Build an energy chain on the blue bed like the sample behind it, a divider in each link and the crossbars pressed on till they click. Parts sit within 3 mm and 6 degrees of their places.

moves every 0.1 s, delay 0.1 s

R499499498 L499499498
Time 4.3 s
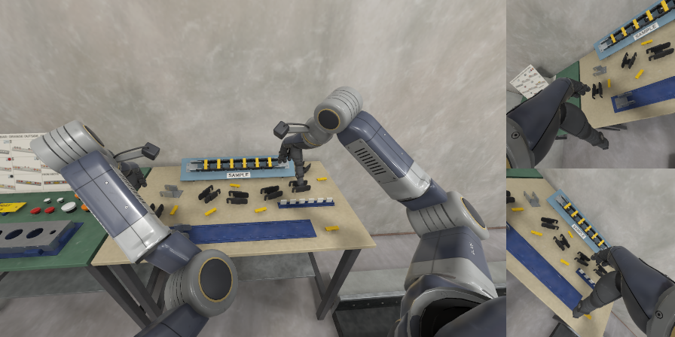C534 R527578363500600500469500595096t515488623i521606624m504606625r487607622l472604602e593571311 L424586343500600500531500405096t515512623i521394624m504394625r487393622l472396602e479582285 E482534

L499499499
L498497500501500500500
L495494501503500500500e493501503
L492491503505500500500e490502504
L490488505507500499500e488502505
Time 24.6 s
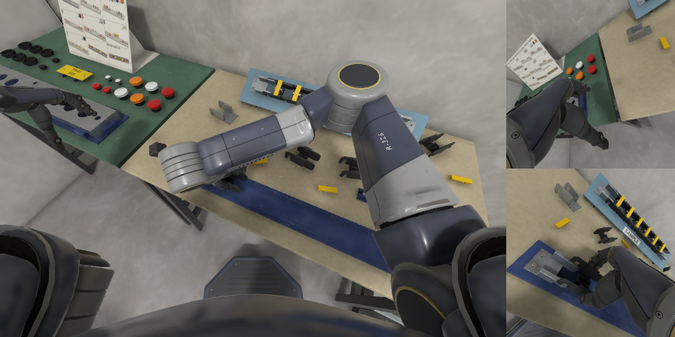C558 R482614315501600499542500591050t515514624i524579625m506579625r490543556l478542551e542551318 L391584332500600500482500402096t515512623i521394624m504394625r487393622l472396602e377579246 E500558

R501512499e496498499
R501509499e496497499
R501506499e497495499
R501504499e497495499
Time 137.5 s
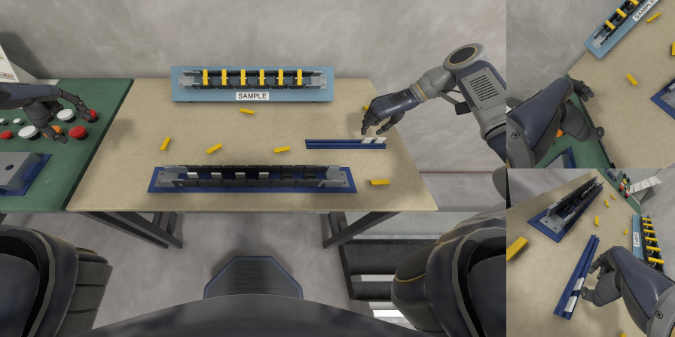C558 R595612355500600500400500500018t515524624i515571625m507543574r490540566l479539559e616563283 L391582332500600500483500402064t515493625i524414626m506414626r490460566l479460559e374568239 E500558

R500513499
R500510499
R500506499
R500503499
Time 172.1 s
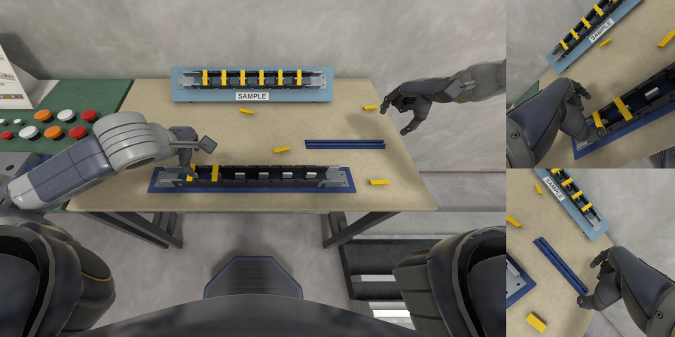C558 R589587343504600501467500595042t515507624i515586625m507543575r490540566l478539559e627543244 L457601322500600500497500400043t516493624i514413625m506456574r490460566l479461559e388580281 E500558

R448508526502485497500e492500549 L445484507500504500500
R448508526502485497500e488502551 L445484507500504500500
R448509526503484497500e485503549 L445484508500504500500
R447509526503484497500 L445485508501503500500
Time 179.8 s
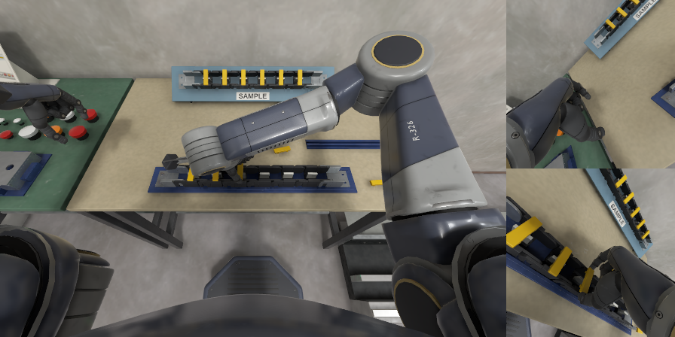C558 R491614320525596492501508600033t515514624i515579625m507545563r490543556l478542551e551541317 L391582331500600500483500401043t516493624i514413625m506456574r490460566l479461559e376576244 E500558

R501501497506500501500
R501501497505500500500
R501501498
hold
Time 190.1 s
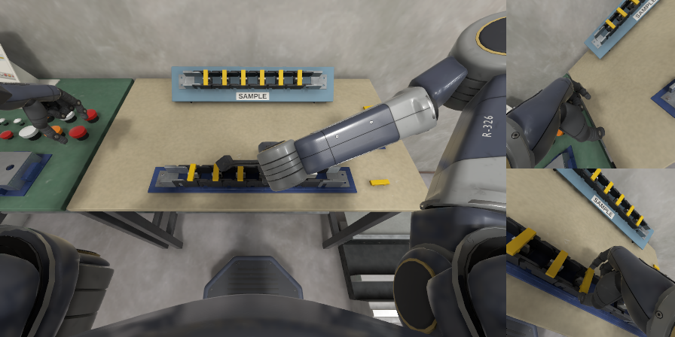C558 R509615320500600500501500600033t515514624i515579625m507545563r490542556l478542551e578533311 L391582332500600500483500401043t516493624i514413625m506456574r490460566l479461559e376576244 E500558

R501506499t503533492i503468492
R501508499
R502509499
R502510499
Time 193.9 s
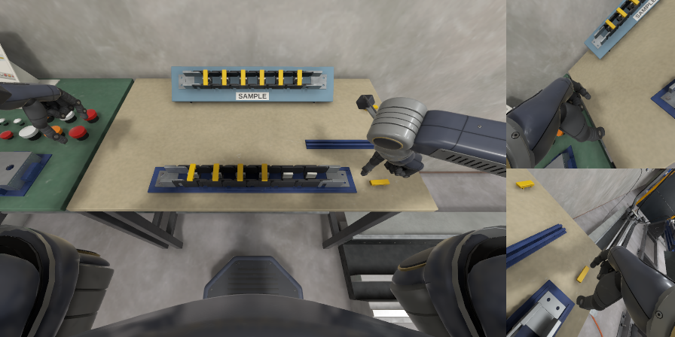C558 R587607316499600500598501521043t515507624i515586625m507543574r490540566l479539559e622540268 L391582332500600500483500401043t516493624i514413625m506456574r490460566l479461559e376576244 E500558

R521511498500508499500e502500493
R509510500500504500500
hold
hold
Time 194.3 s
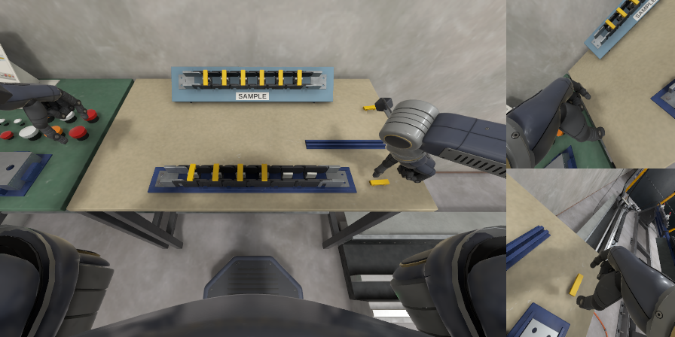C558 R596611316499600500600501510043t515507624i515586625m507543574r490540566l479539559e624540262 L391582332500600500483500401043t516493624i514413625m506456574r490460566l479461559e376576244 E500558

R500500498
hold
R500504499
R499512499500501500500
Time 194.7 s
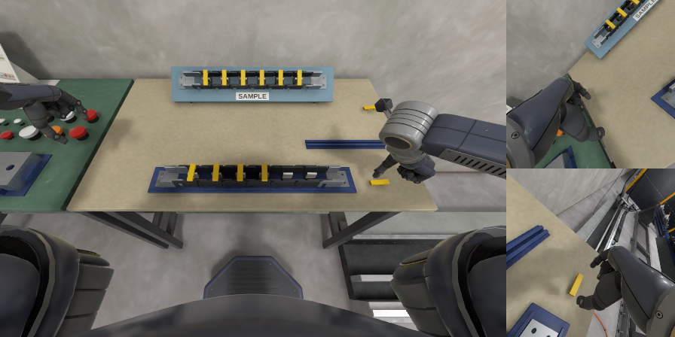C558 R596612316499600500600501510043t515507624i515586625m507543574r490540566l479539559e624540263 L391582332500600500483500401043t516493624i514413625m506456574r490460566l479461559e376576244 E500558

R499519499500502500500
R499523499500502500500
R500521499e499512507
R500516499e500507504
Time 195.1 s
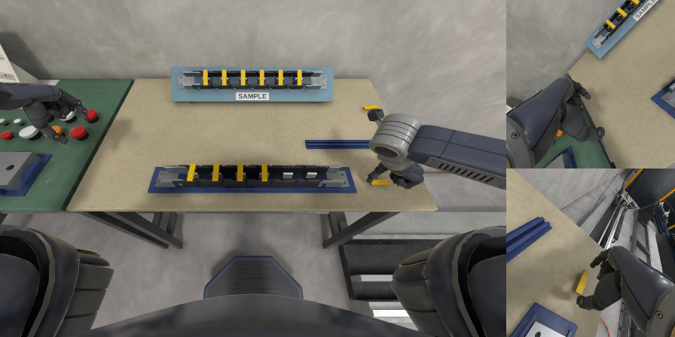C558 R595621316500600500600501508043t515507624i515586625m507543574r490540566l479539559e624546266 L391582332500600500483500401043t516493624i514413625m506456574r490460566l479461559e376576244 E500558

R500509499e499503504
R500503499e500500502
Re500502500
hold
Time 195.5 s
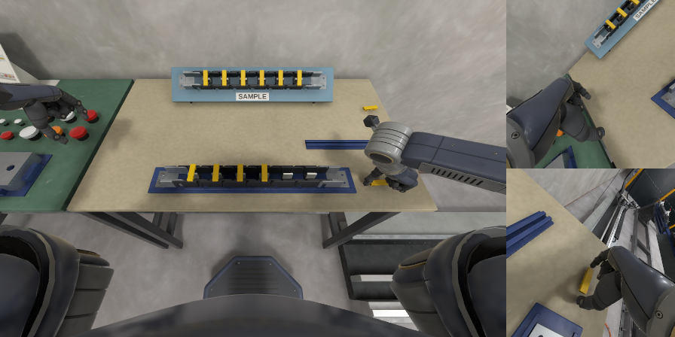C558 R595624316500600500600500508043t515507624i515586625m507543574r490540566l479539559e624547266 L391583332500600500483500401043t516493624i514413625m506456574r490460566l479461559e376576244 E500558

hold
R500500500t500505500i500495500
R500501500
R501501500i500495500
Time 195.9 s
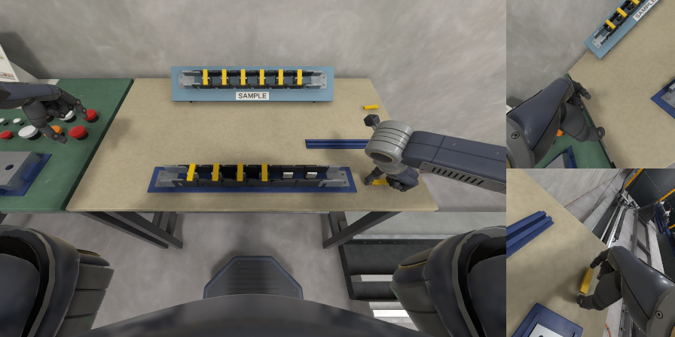C558 R595624316500600500600500508039t515509624i515584625m507543574r490540566l479539559e624547266 L391582332500600500483500401043t516493624i514413625m506456574r490460566l479461559e376576245 E500558

Rt500504500i500495500
Ri500495500
R500500499t499500500i500499500
Rt500506500i501493500m500500499r500500499
R500498499t501514499i502487498m500500497r500500497l500500498
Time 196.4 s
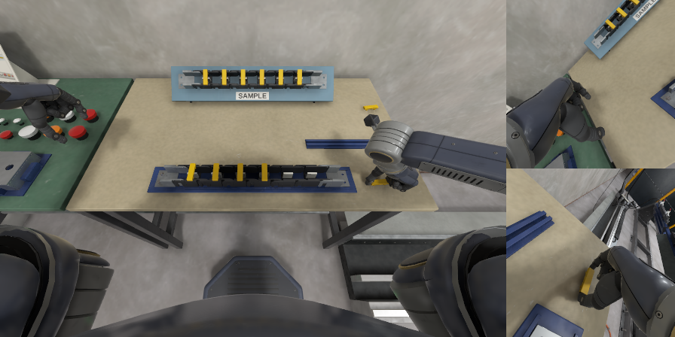C558 R595624316500600500600500508035t515511624i515580626m507543574r490540566l479539559e624547266 L391582332500600500483500401043t516493624i514413625m506456574r490460566l479461559e376576245 E500558

R500490499500498500500t502518498i502483497
R498481499500494500500m500500497r500500497l501500497
R488469499500487501500t501519497i501483497m500500497r500500497e499477493
R476462500500479502500m500500497l501501497e497472493
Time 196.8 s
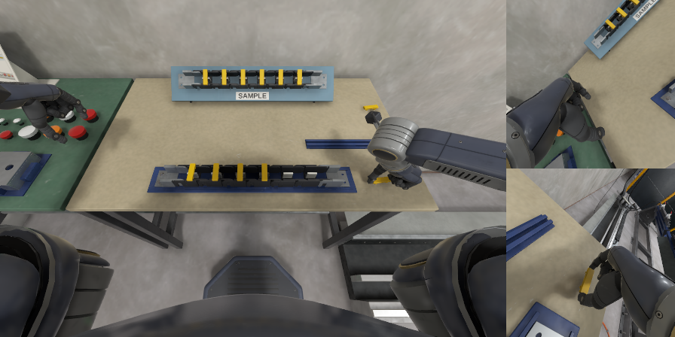C558 R595620316500600500599500512033t515513624i516578625m507543571r490540563l479539557e624545265 L391582332500600500483500401043t516493624i514413625m506456574r490460566l479461559e376576244 E500558

R461470501500472502500m500500497r500500497e497489502
R449483502500467502500e495501514
R443493503499464502500m500500497r500500497l500500498e493507524
R442498503498463502500e490510529
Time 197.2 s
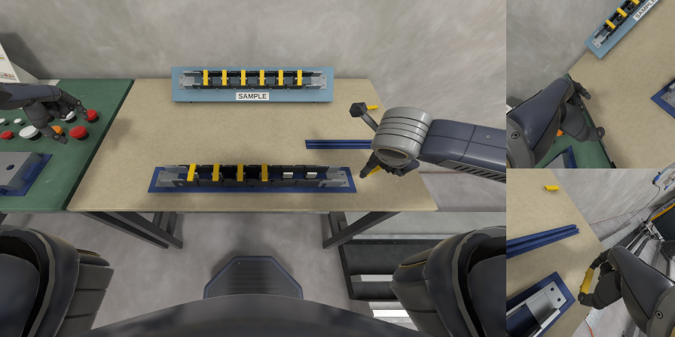C558 R579608317497600499587503550032t515513624i515578625m507543567r491540560l480540554e623539266 L391582332500600500483500401043t516493624i514413625m506456574r490460566l479461559e376576245 E500558

R441499502498463502500m500500497r499501498l500501498e488507531
R441499502499463502500e485502531
R441500502499464501500e481502534
R442501502498467501500m500501499r500501499l500501499e477504536
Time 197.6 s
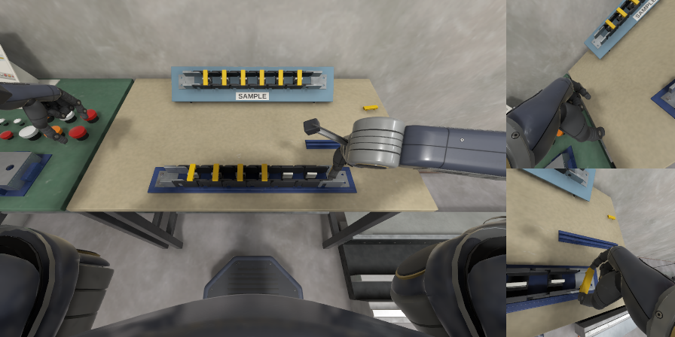C558 R549607318498600494540506591032t515513624i515578625m507543564r490541557l479541552e615541284 L391582332500600500483500401043t516493624i514413625m506456574r490460566l479461559e376576244 E500558

R447503502498473501500e475506535
R456506502499479501500e477507529
R472511501500487501500m500501500r500501499l500501500e484508519
R488513499500494501500
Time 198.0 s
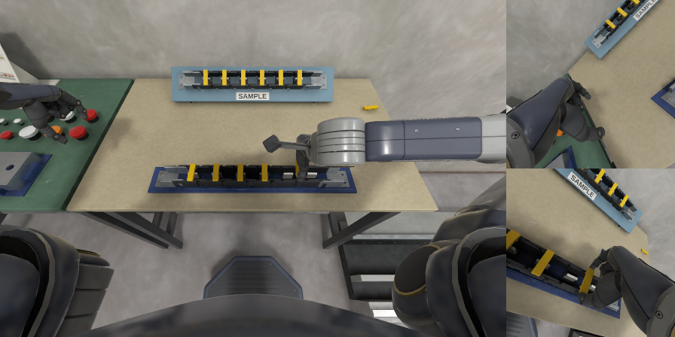C558 R530608319500600491505509599033t515513624i515578625m507544563r490542557l479541551e606543295 L391582332500600500483500401043t516493624i514413625m506456574r490460566l479461559e376576244 E500558

R497508499500498501500
hold
hold
hold
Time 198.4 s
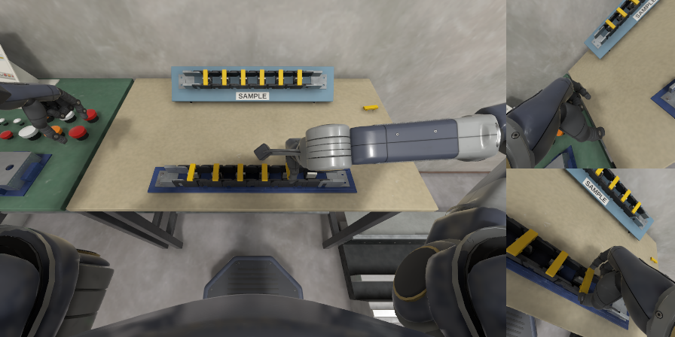C558 R526612319500600491499509600033t515513624i515578625m507545563r490543556l478542551e604545298 L391582331500600500483500401043t516493624i514413625m506456574r490460566l479461559e376576244 E500558

R501501500
R501503500500501500500
R501504500
R501503500
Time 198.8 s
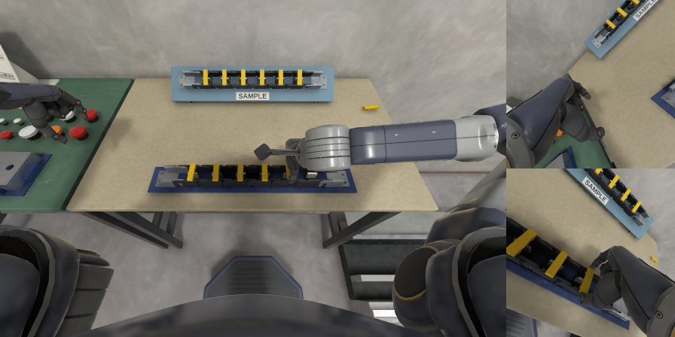C558 R526613320500600491500509600033t515513624i515578625m507545563r490543556l478542551e604546298 L391582332500600500483500401043t516493624i514413625m506456574r490460566l479461559e376576244 E500558

R501502501
hold
R501501500503500499500
R501501498506500500500
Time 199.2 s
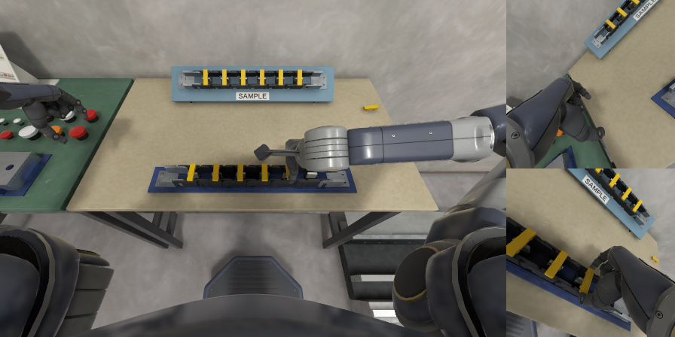C558 R526614320500600491500509600033t515513624i515578625m507545563r490543556l478542551e604547298 L391582332500600500483500401043t516493624i514413625m506456574r490460566l479461559e376576244 E500558

R501501497506500500500
R501501497505500500500
hold
hold
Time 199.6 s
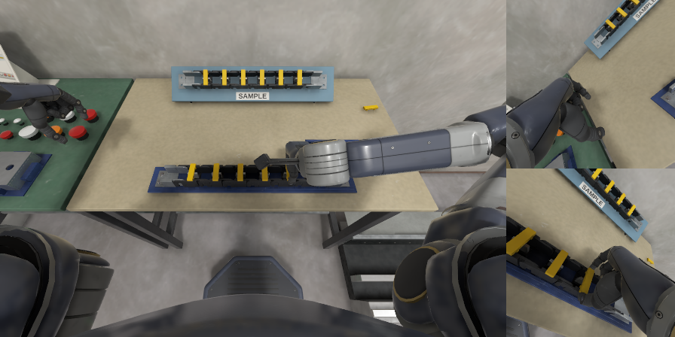C558 R526615320501600499500501600033t515513624i515578625m507545563r490543556l478542551e603547299 L391582332500600500483500401043t516493624i514413625m506456574r490460566l479461559e376576244 E500558

hold
R501502499t502527495i503474495l500499500
R500504499t503532493i504469492
R500506499t503533492i504468491
R501508499
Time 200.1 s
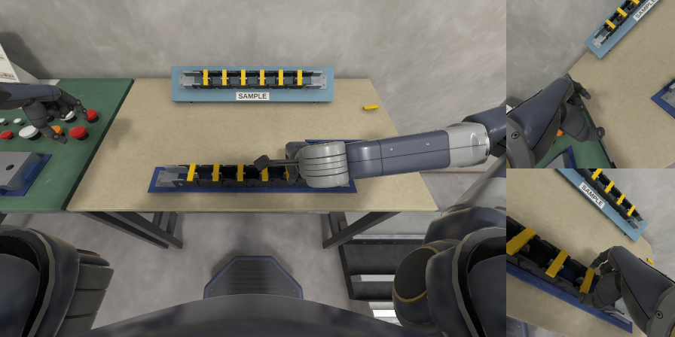C558 R526615320501600500500500600033t515514624i516578625m507545563r490543556l478541551e603548300 L391582332500600500483500401043t516493624i514413625m506456574r490460566l479461559e376576245 E500558

R501509499
R501510498e497501502
R501509498e498501502
hold
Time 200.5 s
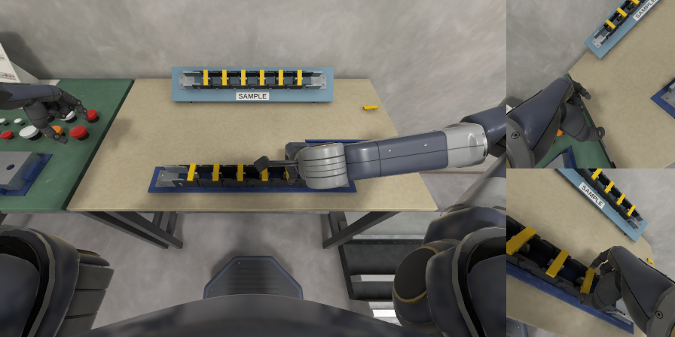C558 R526616321501600500500500600032t515514624i516578625m507545563r490543556l478541551e603548300 L391582332500600500483500401043t516493624i514413625m506456574r490460566l479461559e376576245 E500558

hold
hold
R501504498t501517498i501483498
R501500498t500499500i500499500
Rt500498500i500501500
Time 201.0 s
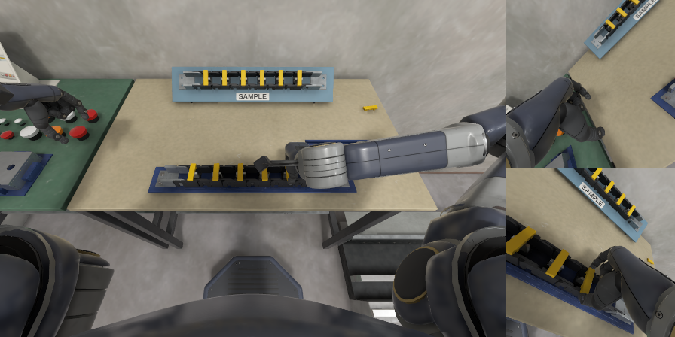C558 R526616320501600500500500600033t514513624i515578625m507545563r490543556l478541551e603548300 L391583332500600500483500401043t516493624i514413625m506456574r490460566l479461559e376576245 E500558

R501501498t500498500i500502500
Rt500497500i500503500
Rt500494500i500506500m500499503r500499502l500499501
Rt500496500i500506500m500499507r500497503l501497503
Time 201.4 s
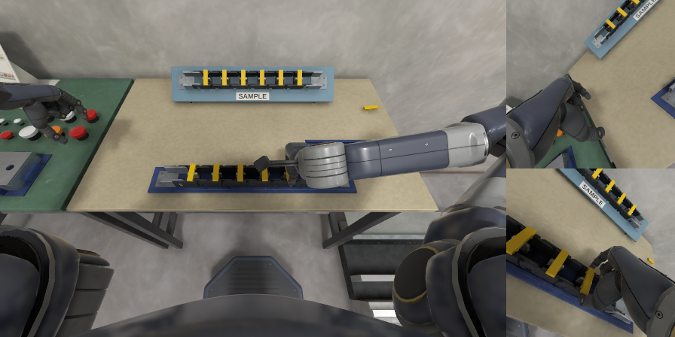C558 R526616320501600499500501600038t514510624i515581625m507545563r490543556l478541551e603548299 L391582332500600500483500401043t516493624i514413625m506456574r490460566l479461559e376576244 E500558

Rt501499500i500504500m500498507r500498506l501498505
R501498499i500501500m500500506r500499504
R501491499m500500504r500500503
R503484502500502500500m500500503r500500502l500500502
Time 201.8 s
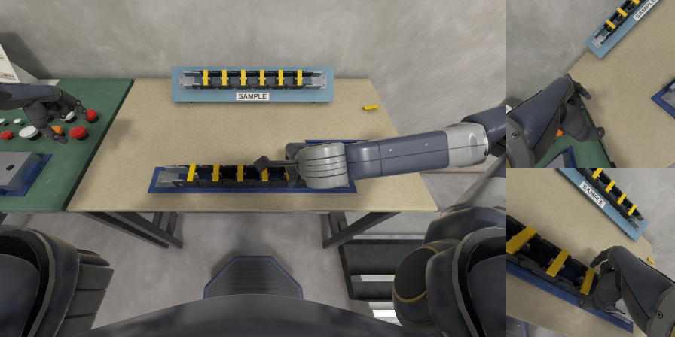C558 R526616320501600499500501600043t515507624i515586625m507543571r490540561l479539555e603548299 L391582332500600500483500401043t516493624i514413625m506456574r490460566l479461559e376576244 E500558

R515480511500506501500r500500502
R528481522501510502500r500500502l500500502e522489475
R537487530501513503500r500500502e523491471
R542494535501516504500m500500501r500500502l501500502
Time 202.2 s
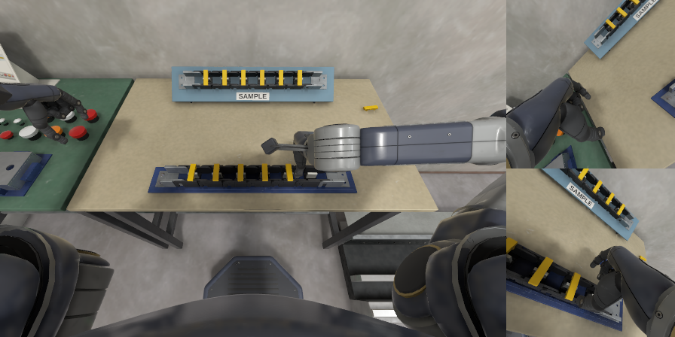C558 R532608325499600500509500600043t515507624i515586625m507543574r490540564l478539558e608544293 L391582331500600500483500401043t516493624i514413625m506456574r490460566l479461559e376576244 E500558

R544498537501518504500
R543500536501519503500e511506485
R543500536502520503500e508503489
R543500536502521503500e506504493
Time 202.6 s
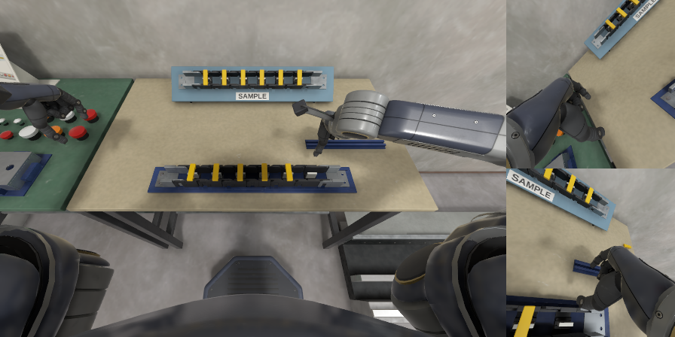C558 R553606343493600502538501592043t515507624i515586625m507543574r490540566l479539559e617545282 L391582332500600500483500401043t516493624i514413625m506456574r490460566l479461559e376576244 E500558

R543500535503522503500e502505498
R543499535503522503500e500507502
R543499535503522503500e497507506
R542500535504522503500e494505510
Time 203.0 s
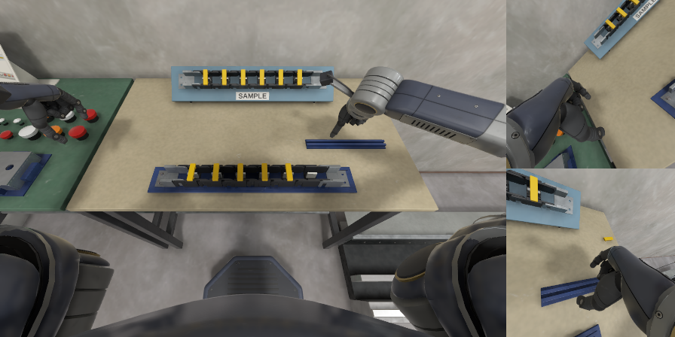C558 R572606360490599508566501575043t515507624i515586625m507543574r490540566l479539559e617548282 L391582332500600500483500401043t516493624i514413625m506456574r490460566l479461559e376576244 E500558

R542500535504522502500e493507512
R542499536504521502500e490507516
R542500536504520502500e488507518
R541500535504520501500e485505520
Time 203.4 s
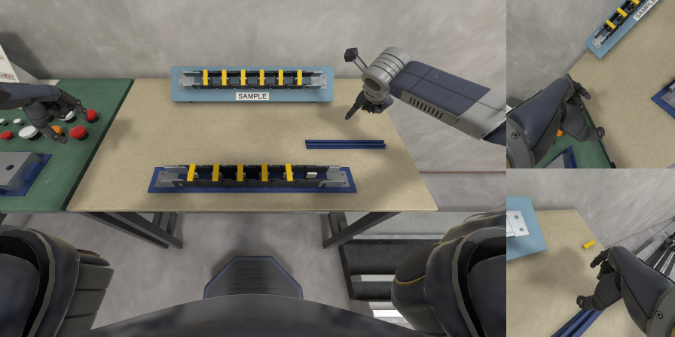C558 R588606374489598515585501553043t515507624i515586625m507543574r490540566l479539559e614550286 L391582331500600500483500401043t516493624i514413625m506456574r490460566l479461559e376576244 E500558

R541500535504518500500e481504524
R540500535504517500500
R536502532503514500500
R529506526502510500500
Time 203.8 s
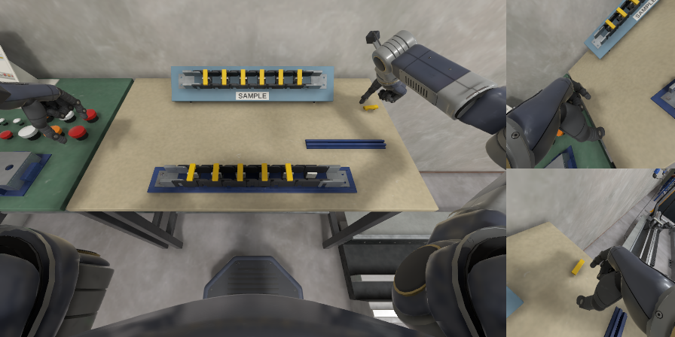C558 R608607392493597523597501524043t515507624i515586625m507543574r490540566l479539559e604553298 L391582331500600500483500401043t516493624i514413625m506456574r490460566l479461559e376576244 E500558

R519509516502507500500
R509510507502504499500
R503506503
hold
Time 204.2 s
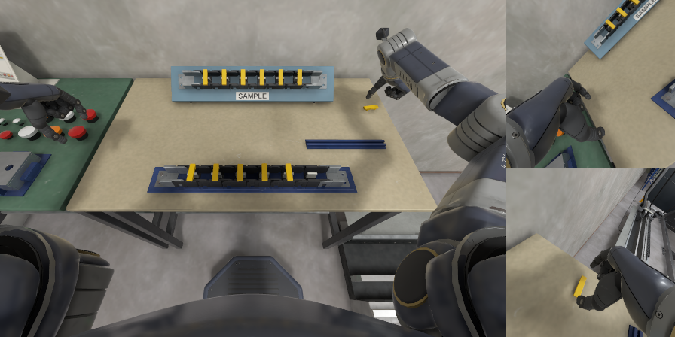C558 R616610398495597525599501516043t515507624i515586625m507543574r490540566l479539559e599556302 L391582331500600500483500401043t516493624i514413625m506456574r490460566l479461559e376576244 E500558

hold
hold
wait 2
R499500499
hold
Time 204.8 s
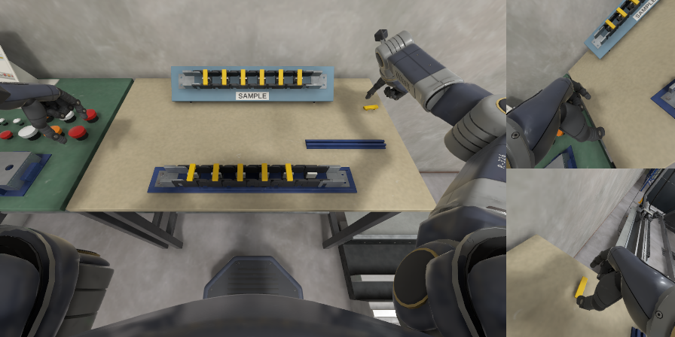C558 R616611399496597526599500516043t515507624i515586625m507543574r490540566l479539559e599556302 L391582331500600500483500401043t516493624i514413625m506456574r490460566l479461559e376576244 E500558

hold
hold
R500508498
R500517497
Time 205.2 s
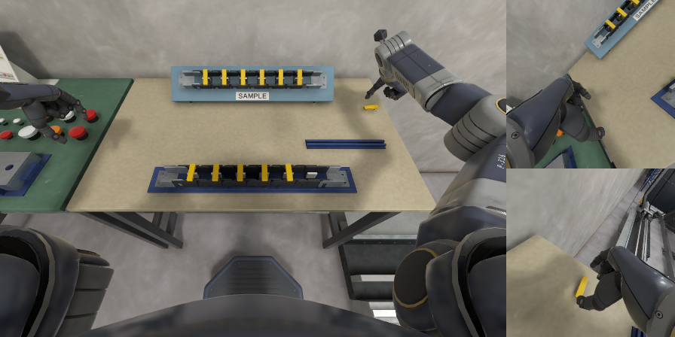C558 R616611399496597526599500516043t515507624i515586625m507543574r490540566l479539559e599556302 L391582331500600500483500401043t516493624i514413625m506456574r490460566l479461559e376576244 E500558

R500522497
R501522498
R500519499e495507503
R500513499
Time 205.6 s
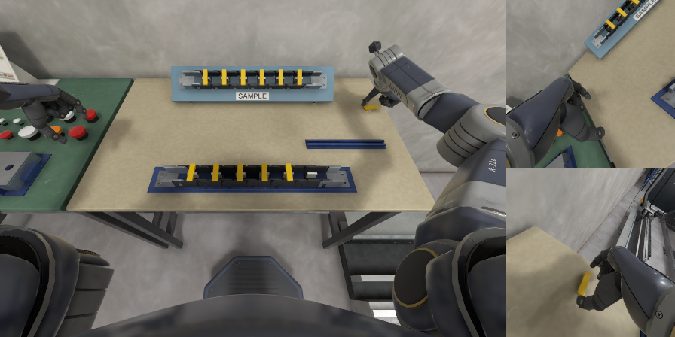C558 R616620398496597526599500516043t515507624i515586625m507543574r490540566l479539559e599561302 L391582331500600500483500401043t516493624i514413625m506456574r490460566l479461559e376576244 E500558

hold
hold
R500499499
hold
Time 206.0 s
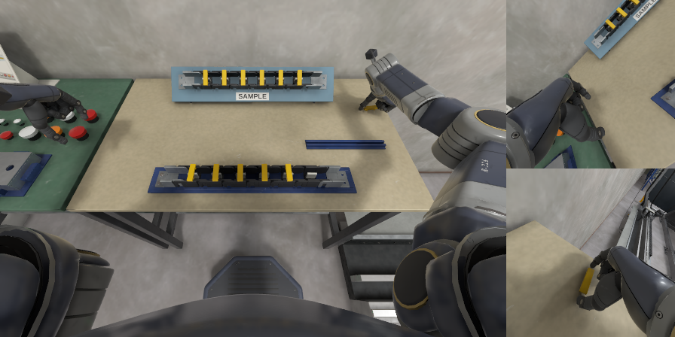C558 R615624398496597526599500516043t515507624i515586625m507543574r490540566l479539559e598562303 L391582331500600500483500401043t516493624i514413625m506456574r490460566l479461559e376576244 E500558

Rt500505500i500495500
R501501499i500494500
R501502499t500505500i500494500
Rt500504500i500495500
Ri500499500
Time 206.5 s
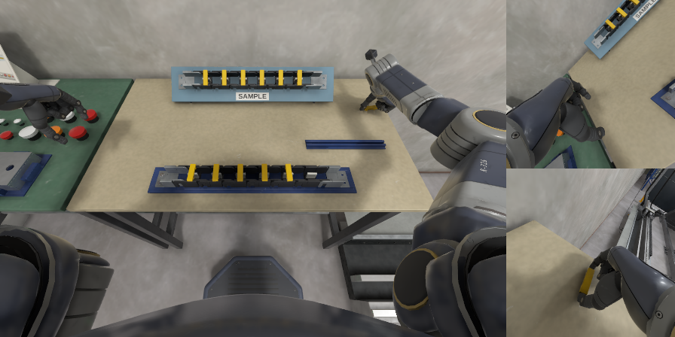C558 R616624399496597526599500516035t515511624i515580625m507543574r490540566l479539559e598563303 L391582331500600500483500401043t516493624i514413625m506456574r490460566l479461559e376576244 E500558

Ri500496500
Rt500509499i501490499m500500497r500501498l500501498
Rt500516499i501483498r500500497l500500497
R500498499t500517498m500500497r500500497l501500497
R500491498500499500500t501519497i502482497m500500497r500500497l501500497
R499481497500497500500i502482497m500500497r500500497
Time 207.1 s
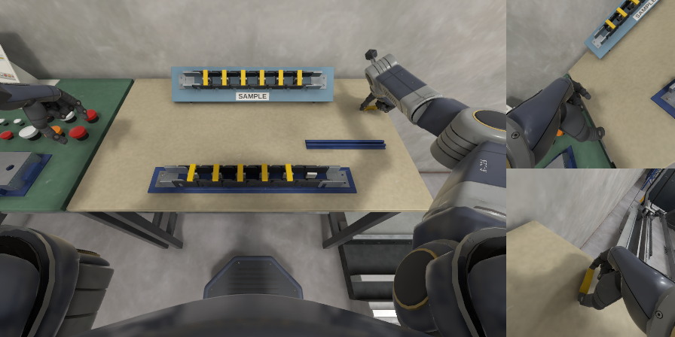C558 R616624398496597526599500516033t515512624i515578625m507543571r490540563l479539557e598562303 L391582331500600500483500401043t516493624i514413625m506456574r490460566l479461559e376576244 E500558

R494468491500492500500t501519498m500500497r500500497l500500498
R486461482501487500500m500500497r500500497l500500498e527478479
R477468471501484499500
R468481463500482499500m500500497r500501498l500501498
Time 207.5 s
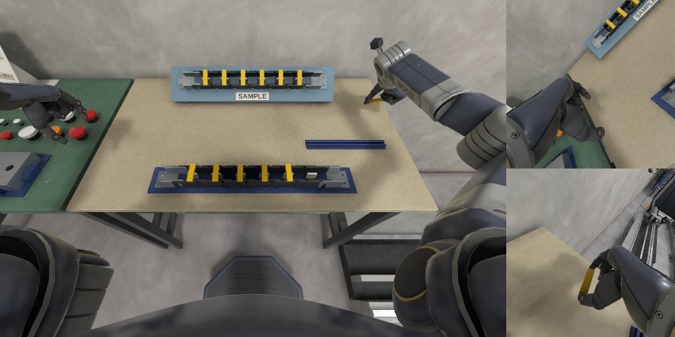C558 R612612395493596526596499527033t515513624i515578625m507543568r491540559l479539554e605555296 L391582331500600500483500401043t516493624i514413625m506456574r490460566l479461559e376576244 E500558

R463491459500480499500
R461497457500479499500e523493465
R461500456500477500500m500501498r499501499l500501499e519495467
R461501455500476500500e518498465
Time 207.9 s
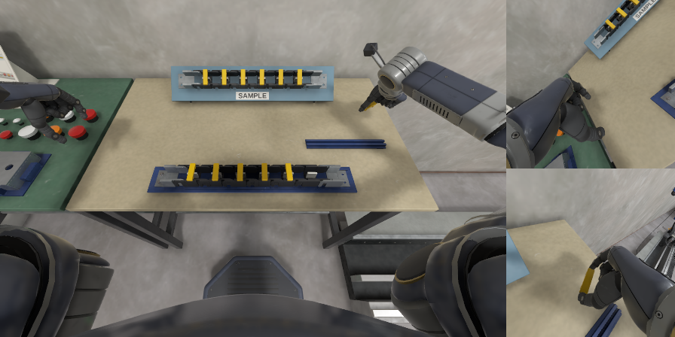C558 R597606378489596524585497553033t515513625i515578625m507543565r491541558l479540552e617551282 L391582331500600500483500401043t516493624i514413625m506456574r490460566l479461559e376576244 E500558

R461500455501475500500e515498466
R460500456501475500500m500501499r500501499l500501499e512500469
R460500456501476500500e509500472
R460501456501476500500e507499474
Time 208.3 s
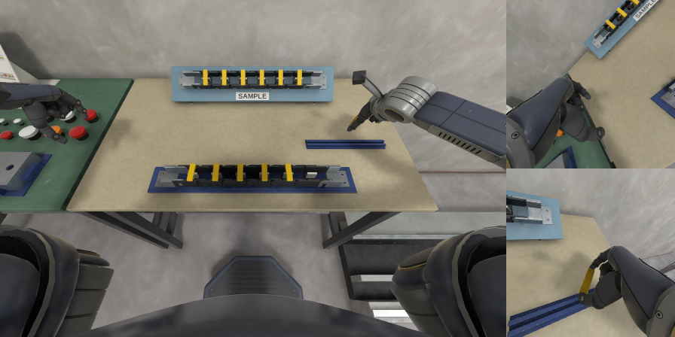C558 R579607359482596520560495580033t515513625i515578625m507545563r490542557l478541551e624550267 L391582332500600500483500401043t516493624i514413625m506456574r490460566l479461559e376576244 E500558

R461501456501476500500e505497476
R460500456501477500500
R460500456501479500500
R461501457501481500500
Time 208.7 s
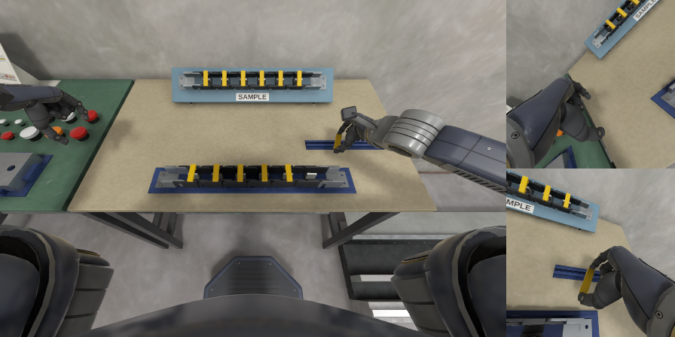C558 R562608339477596515529492596033t515513625i515578625m507545562r490542556l478542551e627551256 L391583332500600500483500401043t516493624i514413625m506456574r490460566l479461559e376577244 E500558

R465503461500484500500e501503494
R470506466500487501500e500503498
R480510477500491501500e501510499
R491513489500495500500e501513501
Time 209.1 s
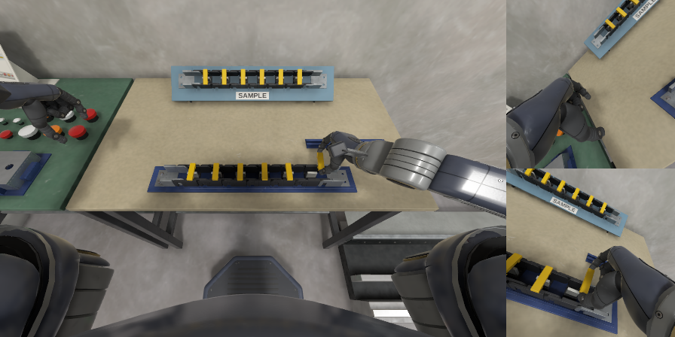C558 R546608322475596510504491600033t515513625i515578625m507545562r490542556l478542551e627551253 L391582332500600500483500401043t516493624i514413625m506456574r490460566l479461559e376576245 E500558

R497510495e500509501
Re500503501
hold
hold
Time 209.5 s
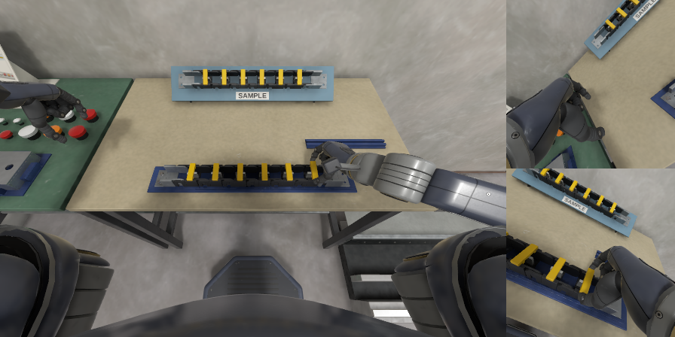C558 R544612319474596509500491600033t515513625i515578625m507545562r490542556l478542551e627556253 L391582332500600500483500401043t516493624i514413625m506456574r490460566l479461559e376576245 E500558

hold
hold
R501500500
R502500500
hold
